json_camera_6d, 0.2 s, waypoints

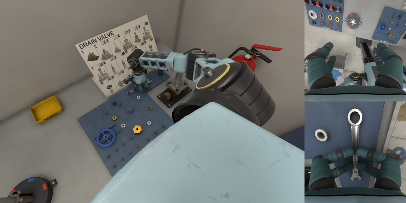R -75 -82 844, -1 54 84, -62 -66 41, 3, tips 19 -10 109, 19 10 109, -19 10 109, -19 -10 109. L -416 89 47, 0 53 85, 61 -67 42, 100, tips 19 58 131, 19 -58 131, -19 -58 131, -19 58 131. Base. Head -52 58. Camera 668, 0 -53 -85
{"right": {"position": [-0.075, -0.082, 0.844], "rotation": [-0.781, 0.524, -0.339, -0.624, -0.662, 0.414], "gripper": 0.003, "thumb": [0.019, -0.010, 0.109], "index": [0.019, 0.010, 0.109], "middle": [-0.019, 0.010, 0.109], "ring": [-0.019, -0.010, 0.109]}, "left": {"position": [-0.416, 0.089, 0.047], "rotation": [-0.790, -0.519, 0.326, 0.613, -0.669, 0.420], "gripper": 0.100, "thumb": [0.019, 0.058, 0.131], "index": [0.019, -0.058, 0.131], "middle": [-0.019, -0.058, 0.131], "ring": [-0.019, 0.058, 0.131]}, "base": [0.000, 0.000, 0.000], "head": [-0.910, 1.010]}

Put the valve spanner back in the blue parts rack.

{"right": {"position": [-0.074, -0.083, 0.845], "rotation": [-0.781, 0.525, -0.337, -0.624, -0.662, 0.414], "gripper": 0.000, "thumb": [0.019, -0.006, 0.107], "index": [0.019, 0.004, 0.105], "middle": [-0.019, 0.004, 0.104], "ring": [-0.019, -0.005, 0.105]}, "left": {"position": [-0.416, 0.089, 0.047], "rotation": [-0.790, -0.519, 0.326, 0.613, -0.669, 0.420], "gripper": 0.100, "thumb": [0.019, 0.058, 0.131], "index": [0.019, -0.058, 0.131], "middle": [-0.019, -0.058, 0.131], "ring": [-0.019, 0.058, 0.131]}, "base": [0.000, 0.000, 0.000], "head": [-0.910, 1.010]}
